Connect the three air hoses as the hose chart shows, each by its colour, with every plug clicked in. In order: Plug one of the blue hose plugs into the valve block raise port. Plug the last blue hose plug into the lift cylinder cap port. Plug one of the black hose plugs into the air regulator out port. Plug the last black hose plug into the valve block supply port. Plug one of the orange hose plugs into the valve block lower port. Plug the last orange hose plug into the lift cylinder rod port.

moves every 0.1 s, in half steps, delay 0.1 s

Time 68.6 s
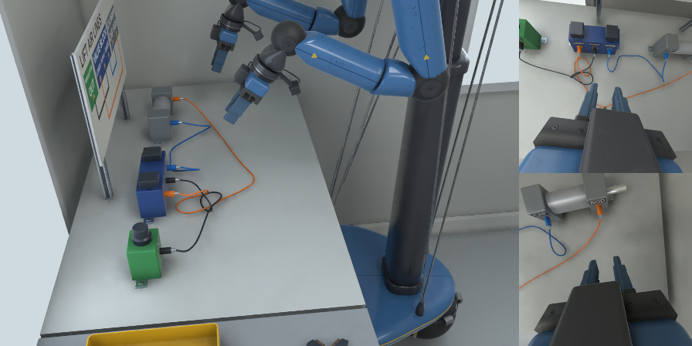C535 R463667628463593496490500600030e561634632 L478653527441581503504500600029e589629523

hold
hold
hold
hold
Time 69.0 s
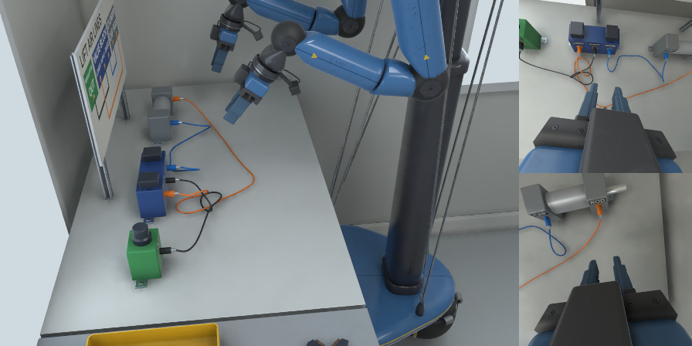C535 R463667628463593496490500600030e561634632 L478653527441581503504500600029e589629523

hold
hold
hold
hold
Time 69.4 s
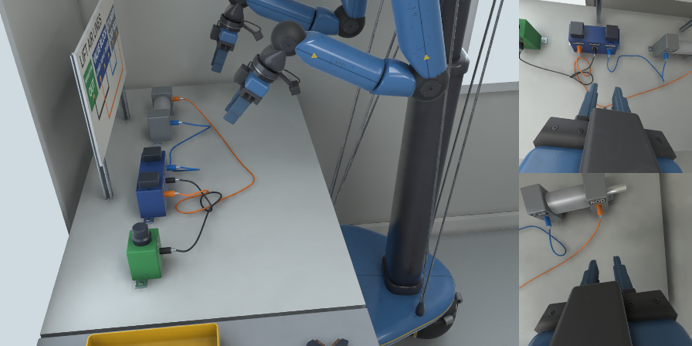C535 R463667628463593496490500600030e561634632 L478653527441581503504500600029e589629523

done
